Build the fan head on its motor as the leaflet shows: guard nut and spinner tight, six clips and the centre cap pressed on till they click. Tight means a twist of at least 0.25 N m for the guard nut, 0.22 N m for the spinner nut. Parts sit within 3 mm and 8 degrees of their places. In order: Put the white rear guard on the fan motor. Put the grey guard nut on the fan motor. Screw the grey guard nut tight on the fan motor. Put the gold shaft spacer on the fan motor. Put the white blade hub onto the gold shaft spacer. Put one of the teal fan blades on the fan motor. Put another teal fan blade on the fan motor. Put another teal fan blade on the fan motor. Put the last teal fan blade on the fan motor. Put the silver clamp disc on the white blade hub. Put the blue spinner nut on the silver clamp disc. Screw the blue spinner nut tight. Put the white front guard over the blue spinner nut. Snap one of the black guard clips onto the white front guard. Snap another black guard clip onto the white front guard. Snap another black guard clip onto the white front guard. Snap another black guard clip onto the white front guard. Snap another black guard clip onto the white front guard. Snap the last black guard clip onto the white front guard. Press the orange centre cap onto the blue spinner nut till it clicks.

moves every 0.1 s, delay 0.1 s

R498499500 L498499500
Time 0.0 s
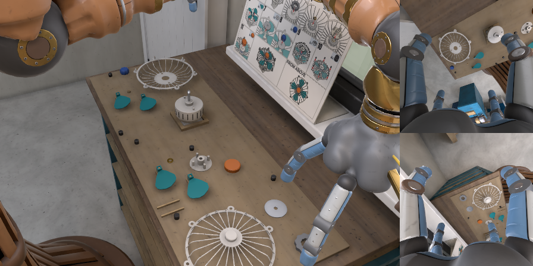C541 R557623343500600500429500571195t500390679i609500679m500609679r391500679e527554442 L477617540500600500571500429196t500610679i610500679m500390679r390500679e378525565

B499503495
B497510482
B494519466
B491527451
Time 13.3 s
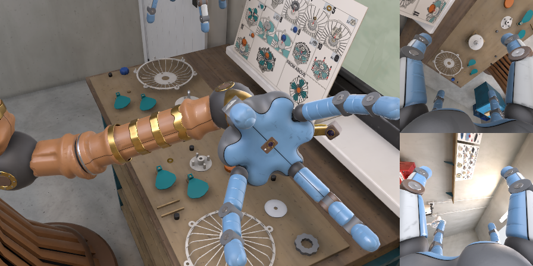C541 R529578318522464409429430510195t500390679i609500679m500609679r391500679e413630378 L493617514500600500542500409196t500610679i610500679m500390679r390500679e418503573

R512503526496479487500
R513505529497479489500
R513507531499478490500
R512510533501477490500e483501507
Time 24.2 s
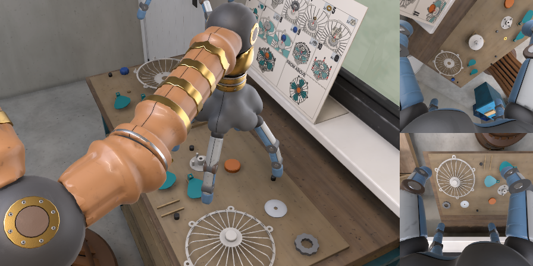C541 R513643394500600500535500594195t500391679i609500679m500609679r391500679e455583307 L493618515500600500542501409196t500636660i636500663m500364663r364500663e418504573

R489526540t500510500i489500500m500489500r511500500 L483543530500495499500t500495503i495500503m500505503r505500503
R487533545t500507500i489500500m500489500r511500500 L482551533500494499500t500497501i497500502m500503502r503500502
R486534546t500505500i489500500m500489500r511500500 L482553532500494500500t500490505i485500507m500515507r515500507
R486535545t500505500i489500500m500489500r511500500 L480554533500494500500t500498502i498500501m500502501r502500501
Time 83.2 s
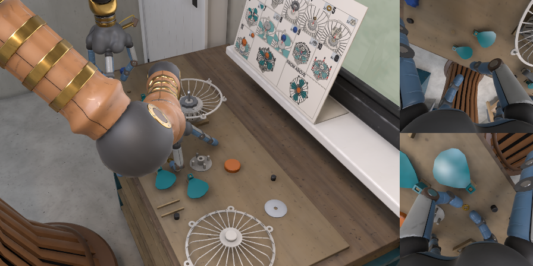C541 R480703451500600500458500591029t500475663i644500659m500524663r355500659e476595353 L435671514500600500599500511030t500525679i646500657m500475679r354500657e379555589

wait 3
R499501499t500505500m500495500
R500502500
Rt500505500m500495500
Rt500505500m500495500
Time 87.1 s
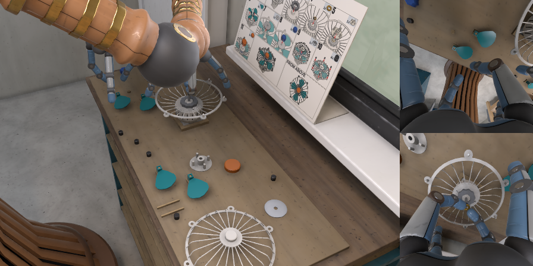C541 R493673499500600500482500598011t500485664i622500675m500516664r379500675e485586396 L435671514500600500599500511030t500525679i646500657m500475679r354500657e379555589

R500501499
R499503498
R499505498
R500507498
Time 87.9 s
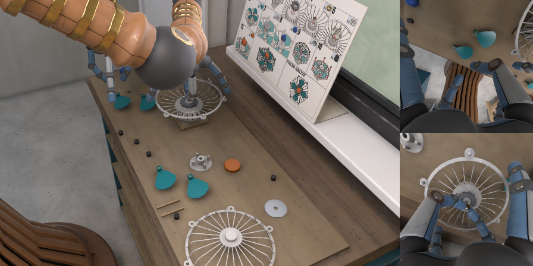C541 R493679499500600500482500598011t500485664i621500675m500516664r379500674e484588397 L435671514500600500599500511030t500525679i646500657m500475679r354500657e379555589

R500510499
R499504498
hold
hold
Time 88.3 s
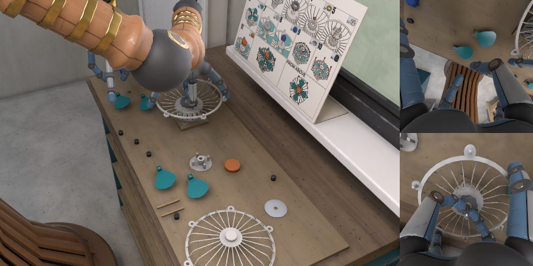C541 R493684499500600500482500598011t500485664i621500675m500516664r379500674e482589397 L435671514500600500599500511030t500525679i646500657m500475679r354500657e379555589

R500500499
Ri500500499m501495496
R500499499t500501499i500500499m500498499
Rt500499500i501500500m500501500
Rt500498500i501500500
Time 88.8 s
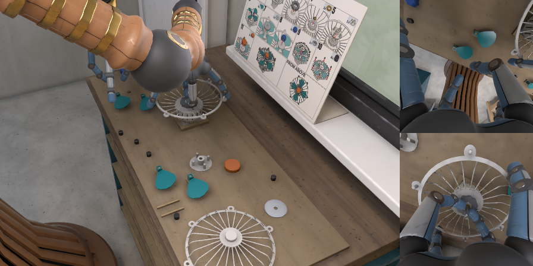C541 R494684499500600500482500598011t500485664i621500675m501516664r379500674e482589397 L435671514500600500599500511030t500525679i646500657m500475679r354500657e379555589

Rt500497500m500503500
Rt500495500i507500496m500505500r492500495
R499497499t500492499i515500490m500508499r485500491
R499492498t500494499i516500490r481500488
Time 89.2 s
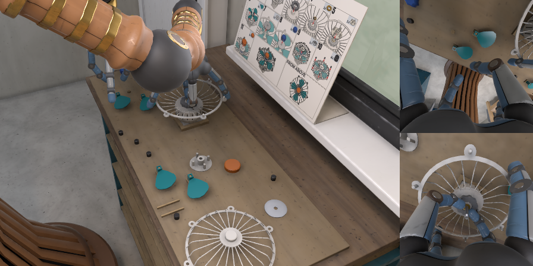C541 R494684499500600500482500598016t500482664i623500674m501518664r378500674e482589397 L435671514500600500599500511030t500525679i646500657m500475679r354500657e379555589

R499485498i514500490m500504500r484500489e506493499
R499476499i511500492r489500492e509490499
R500469499i507500494r494500495e509489499
R500469499e508489499
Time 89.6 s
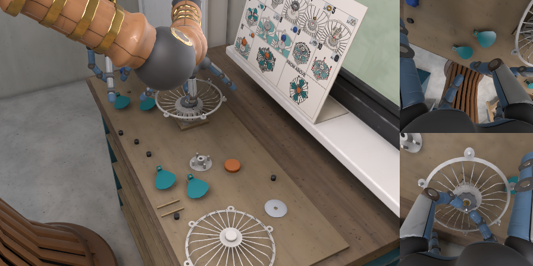C541 R493678499500600501482500598028t500476663i641500662m501524663r358500661e484587396 L435671514500600500599500511030t500525679i646500657m500475679r354500657e379555589

R500475499i502500498r498500498
R499486499i502500498
Ri503500497
hold
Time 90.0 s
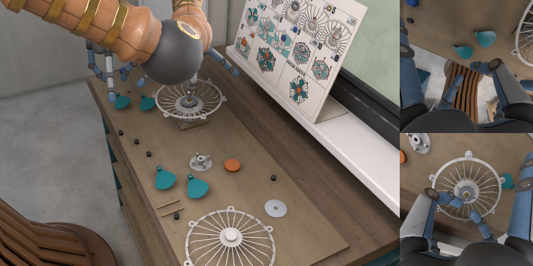C541 R494668499500600501482499598028t500476663i644500660m501524663r355500658e487584395 L435671514500600500599500511030t500525679i646500657m500475679r354500657e379555589

hold
R500499498
hold
R500499498
R500499498
R500499498
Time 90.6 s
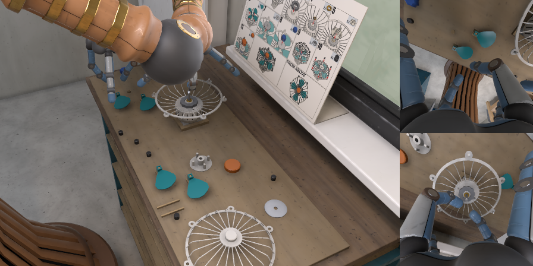C541 R494667499500600500482500598028t500476663i643500660m501524663r354500658e487584395 L435671514500600500599500511030t500525679i646500657m500475679r354500657e379555589

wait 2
Rt500497503i502500498m499503502r502500501
Rt500478514i493500505m499521513r510500508
Rt500454519i481500513m500551520r522500515
Rt500434515i476500514m500572514r530500518
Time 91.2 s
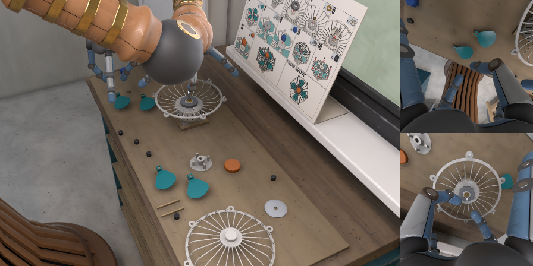C541 R494667499500600500482500598050t500464672i638500664m500534671r359500662e487584395 L435671514500600500599500511030t500525679i646500657m500475679r354500657e379555589

Rt500437503i482500509m500566503r527500514
Rt500458497i489500504r517500508
Rt500480496i492500502
Rm500506498
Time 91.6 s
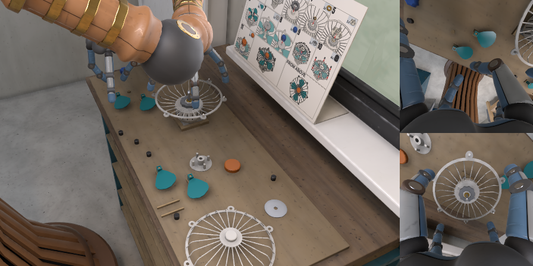C541 R494667499500600500482500598193t500394680i615500677m500606680r389500678e487584395 L435671514500600500599500511030t500525679i646500657m500475679r354500657e379555589

hold
R500498496t500510500i493500501m500495500r506500500
R500495493500501500500t500513500i488500500m500489500r511500500
R501492491500503500500i488500500m500488500r512500500
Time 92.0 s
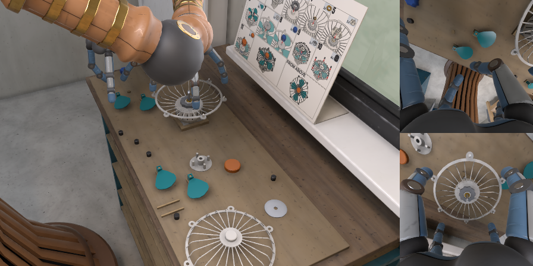C541 R494667498500600500482500598191t500396680i607500679m500606679r393500679e487584394 L435671514500600500599500511030t500525679i646500657m500475679r354500657e379555589

R501492491500503500500t500507500i489500500m500489500r511500500
R501494489500503500500t500504500i489500500m500489500r511500500
R501497484500504500500t500504500i489500500m500489500r511500500
R502499480500505500500t500505500i489500500m500489500r511500500
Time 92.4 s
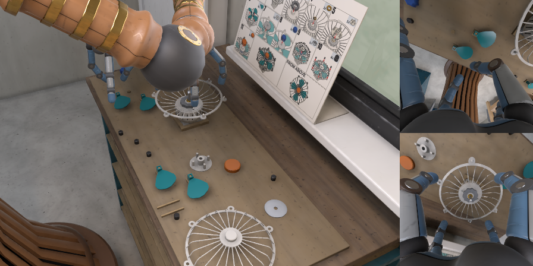C541 R495664494500600500487500599165t500406679i592500679m500591679r408500679e488584390 L435671514500600500599500511030t500525679i646500657m500475679r354500657e379555589

R503500476500505500500t500507500i489500500m500489500r511500500
R504501475500505500500t500508500i488500500m500489500r511500500e500502479
R503502475500506500500t500508500i489500500m500489500r511500500
R503503475500506500500t500508500i488500500m500489500r512500500
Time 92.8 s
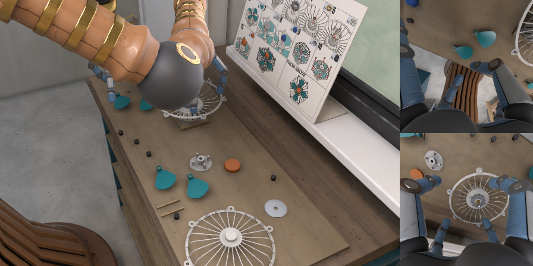C541 R496665484501600501495499600144t500414679i578500679m500578679r421500679e487586381 L435671514500600500599500511030t500525679i646500657m500475679r354500657e379555589

R503505474499506500500t500509500i488500500m500488500r512500500
R504506474499507500500t500509500i488500500m500488500r512500500
R505507473500507501500t500509500i488500500m500488500r512500500
R505508473500507501500t500509500i488500500m500488500r512500500
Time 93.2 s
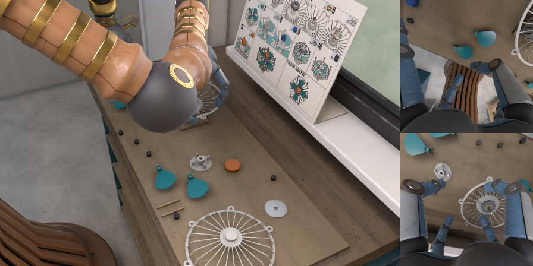C541 R498667473500600500505500600120t500425679i565500679m500565679r435500679e484589370 L435671514500600500599500511030t500525679i646500657m500475679r354500657e379555589

R504510475499507500500t500511500i488500500m500488500r512500500e494504482
R502512476499507500500t500512500i487500500m500487500r513500500e494504484
R503513477500506500500t500512500i487500500m500487500r513500500
R504514478500506500500t500513500i487500500m500487500r513500500
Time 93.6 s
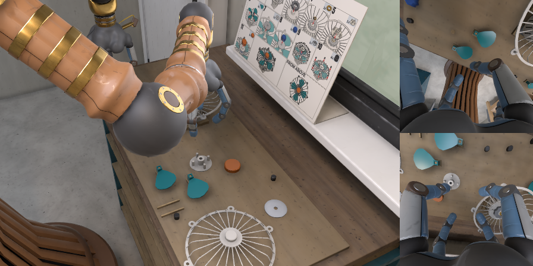C541 R500672462500600500516500599092t500438679i550500679m500550679r449500679e480592361 L435671514500600500599500511030t500525679i646500657m500475679r354500657e379555589

R504514479499506500500t500513500i487500500m500487500r513500500
R503515481499506500500t500513500i487500500m500487500r513500500
R502516483500505500500t500514499i487500499m500487499r513500499
R502515485500505500500t500514499i494500499m500494499r506500499
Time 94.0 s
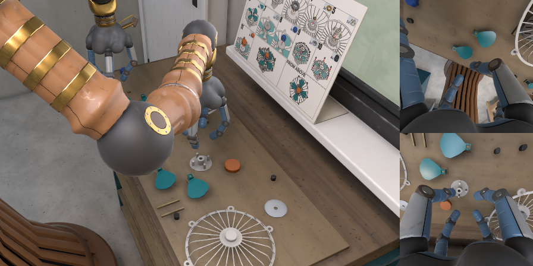C541 R501679453500600500525500597061t500454679i535500679m500535679r464500679e476595354 L435671514500600500599500511030t500525679i646500657m500475679r354500657e379555589

R502514487500505500500t500513500i494500500m500494500r506500500
R500513490500503500500t500512500i496500500m500496500r504500500
R500510493500502499500t500501499i494500498m500494498r506500498
R500509496500502499500t500502500i498500500m500498500r502500500
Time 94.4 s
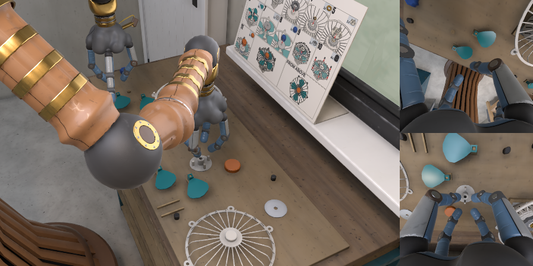C541 R502685448500600500530500595038t500471679i528500679m500528679r472500679e472598350 L435671514500600500599500511030t500525679i646500657m500475679r354500657e379555589

R500509497500502500500t500502499i499500499m500498499r502500499
R499507497t500507498i495500498m500495498r505500498
Rt500501500i500500501m500501500r500500501
Rt500499500i499500500m500499500r501500500
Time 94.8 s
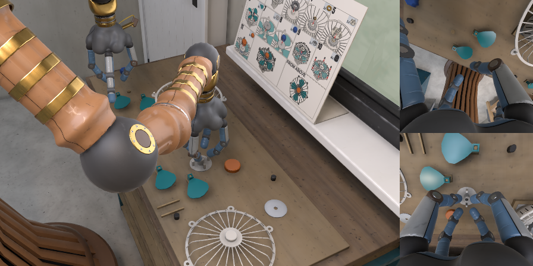C541 R502689447500600500532500595031t500474677i524500677m500524677r476500677e470599350 L435671514500600500599500511030t500525679i646500657m500475679r354500657e379555589

Rt500502500i496500499m500496499r504500499
Rt500499501i501500500m500501501r499500500
Rt500502499i497500498m500498498r503500498
Rt500499501i504500502m500504502r496500502
R499500500
hold
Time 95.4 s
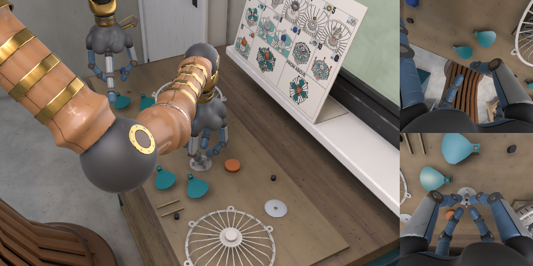C541 R502689447500600500532500595030t500474678i523500677m500523677r477500677e470599350 L435671514500600500599500511030t500525679i646500657m500475679r354500657e379555589

R499499500
Rm500501500r499500500
hold
R499501500
R499508500500502500500e501500505
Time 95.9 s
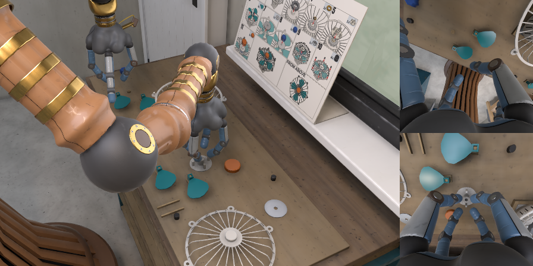C541 R502689448500600500532500595034t500473679i526500679m500526679r473500679e470599350 L435671514500600500599500511030t500525679i646500657m500475679r354500657e379555589

R498514500
R498516499500501500500
R499513499
R500507499500500499500
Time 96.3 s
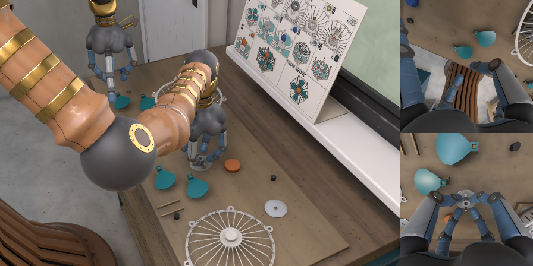C541 R502694448499600500534500594034t500473679i526500679m500527679r473500679e469600352 L435671514500600500599500511030t500525679i646500657m500475679r354500657e379555589

hold
hold
hold
R500500499t500503500i497500500m500497500r503500500
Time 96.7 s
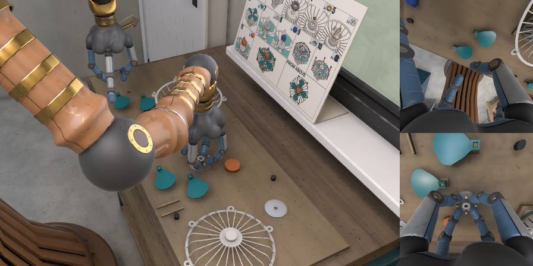C541 R502696448500600500534500594034t500473679i526500679m500527679r473500679e469601352 L435671514500600500599500511030t500525679i646500657m500475679r354500657e379555589

R500501499t500508500i494500500m500492500r509500500
R499501499t500511500m500489500r511500500
Rt500505500i494500500m500494500r506500500
Rt500505499i494500499m500495499r505500499
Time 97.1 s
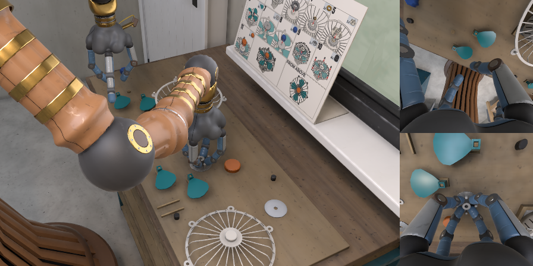C541 R502697448500600500534500594019t500481679i521500679m500520680r481500680e468601352 L435671514500600500599500511030t500525679i646500657m500475679r354500657e379555589

Rt500502498i495500498m500495497r505500497
Rt500506496i492500495m500491494r510500494
R499498499t500507496i491500494m500489493r511500493
R500493499m500490495
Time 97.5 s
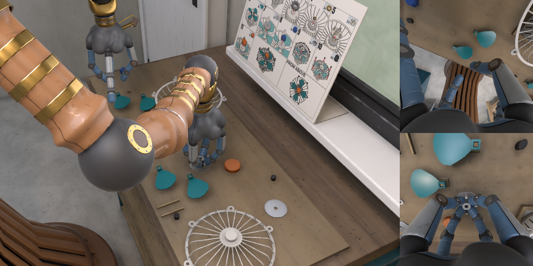C541 R502697448500600500534500594017t500482678i519500679m500518678r482500679e468601352 L435671514500600500599500511030t500525679i646500657m500475679r354500657e379555589

R500486500t500506497r509500495
R500482500
R500482500
R499488500
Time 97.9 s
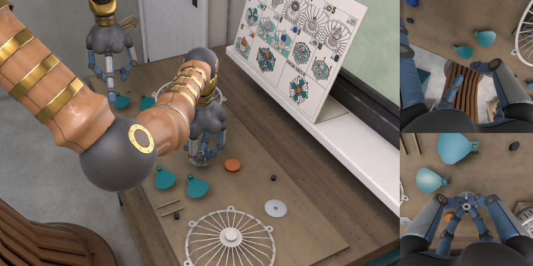C541 R502692448500600500534500594016t500482678i519500678m500518678r483500678e469600351 L435671514500600500599500511030t500525679i646500657m500475679r354500657e379555589

hold
R499499499
hold
R499497500
R497487503
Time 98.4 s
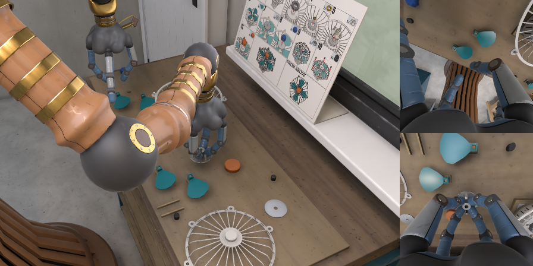C541 R502689448500600500534500594016t500482678i519500678m500518679r483500678e470599350 L435671514500600500599500511030t500525679i646500657m500475679r354500657e379555589

R495476508
R491468522e514493516
R486465537t500507496i490500495m499489494r510500495e517492530
R482469549t500508496i489500494m499487493r512500494e516494543
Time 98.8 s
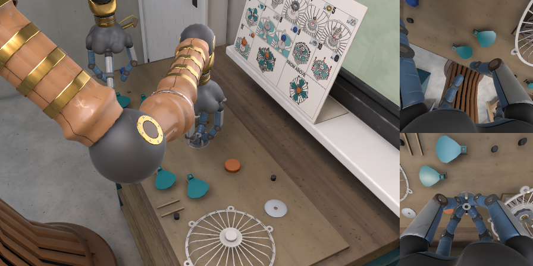C541 R499678455500600500534500594016t500482678i519500678m500518679r483500678e473598353 L435671513500600500599500511030t500525679i646500657m500475679r354500657e379555589

R480476556500499500500t500509495i488500493m499486492r513500493e513495551
R481483558e511495555
R485487558e509493556
R491491555501499499500e507490555
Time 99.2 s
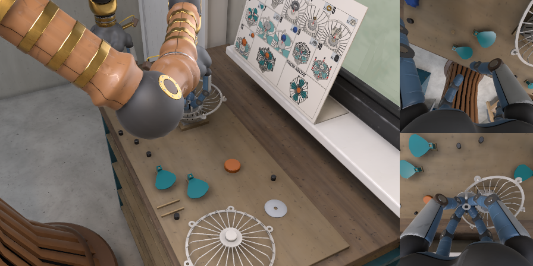C541 R492668480500600499534501594016t500482678i518500678m500518678r483500678e479595374 L435672514500600500599500511030t500525679i646500657m500475679r354500657e379555589

R499494549e505488549
R505500532
R507504515
R506503503
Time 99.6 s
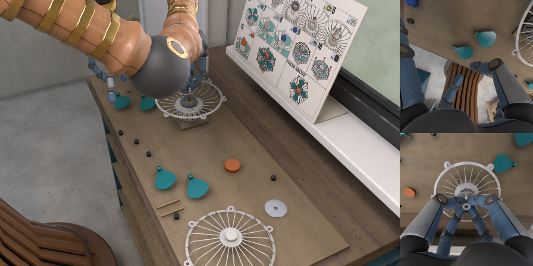C541 R492667498500600499533501594016t500482678i518500678m500518678r483500678e481591394 L435672514500600500599500511030t500525679i646500657m500475679r354500657e379555589

hold
Rt500508496i491500496m499488494r511500494
Rt500506497i493500497m499491495r509500495
hold
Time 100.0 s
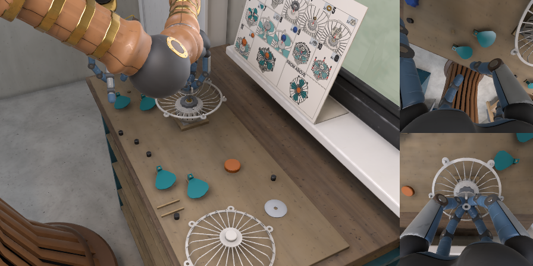C541 R493668499501600500533500594016t500482678i518500678m500518678r483500678e481591395 L435671514500600500599500511030t500525679i646500657m500475679r354500657e379555589

R500500499500501499500
R500501499500502498500r509500496
R499504498
R499508498
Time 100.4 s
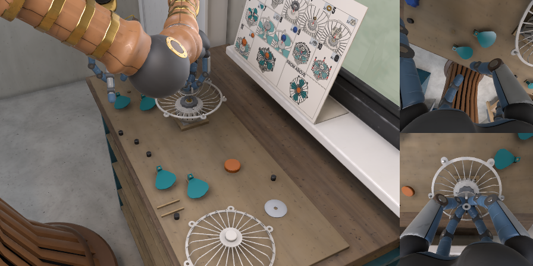C541 R493669499502600500534499594016t500482678i518500678m500518678r482500678e481591395 L435671514500600500599500511030t500525679i646500657m500475679r354500657e379555589

R500513498
R500517499
R499517499
R499514499
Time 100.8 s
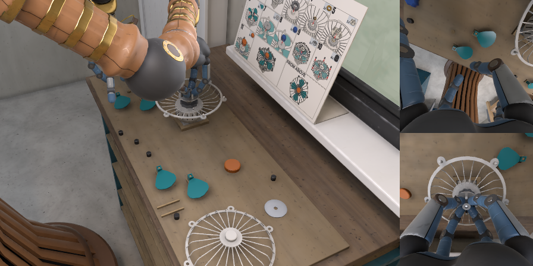C541 R493675499502600499535500594016t500482678i518500678m500518678r482500679e479593396 L435671514500600500599500511030t500525679i646500657m500475679r354500657e379555589

R499507499
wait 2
Rt500505497i495500497m500493496r507500496
R500498499t500502499i498500499m500498499r503500499
Rt500499500i501500500m500501500r499500500
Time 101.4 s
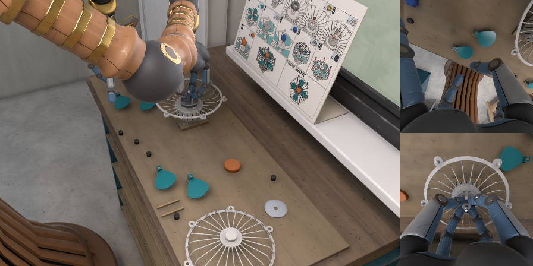C541 R493678499503600500535499594016t500482678i518500678m500518678r482500679e478594396 L435671514500600500599500511030t500525679i646500657m500475679r354500657e379555589

R499497499t500499500i501500500m500501500r499500500
R499491499t500498500i502500500m500502500r498500500e505495501
R500483499t500498500i503500500m500502500r498500500
R500477498t500495500i505500500m500505500r494500499
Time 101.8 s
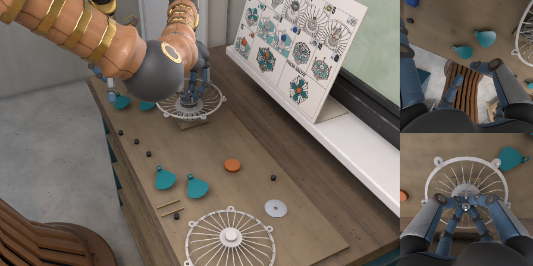C541 R493676499503600500535499594020t500480679i520500678m500520678r480500679e479593396 L435671514500600500599500511030t500525679i646500657m500475679r354500657e379555589

R499476498m500505500
R498485499
R499495499t500498500i502500500
hold
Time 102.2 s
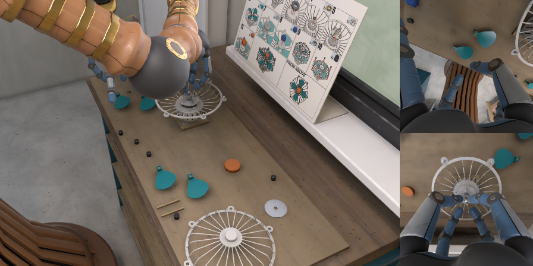C541 R493668499503600500535499594029t500475679i524500678m500524678r475500678e481591395 L435671514500600500599500511030t500525679i646500657m500475679r354500657e379555589

hold
Ri502500501m500501501r499500501
Rt500488504i517500506m500513504r483500506
Rt500461508i546500509m500540508r444500508
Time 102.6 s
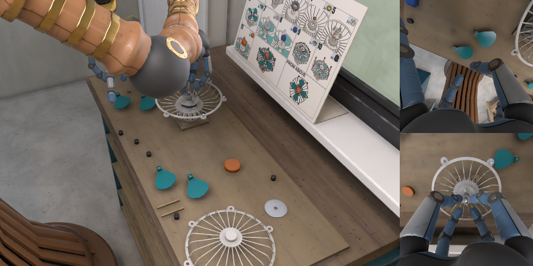C541 R493668499503600500535499594032t500474679i526500679m500526679r473500679e481591395 L435671514500600500599500511030t500525679i646500657m500475679r354500657e379555589

Rt500440506i589500497m500567504r403500492
Rt500434498i603500475m500566499r402500476
Rt500453492i577500471m500551492r432500472
Rt500474493m500526493
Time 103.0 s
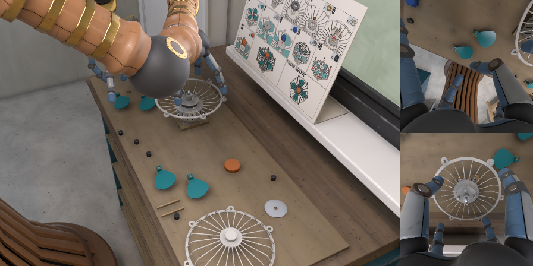C541 R493668499503600500535499594165t500407684i621500675m500592685r376500673e481591395 L435671514500600500599500511030t500525679i646500657m500475679r354500657e379555589

Rt500489496r486500489
Rt500496499i505500496r494500495
hold
hold
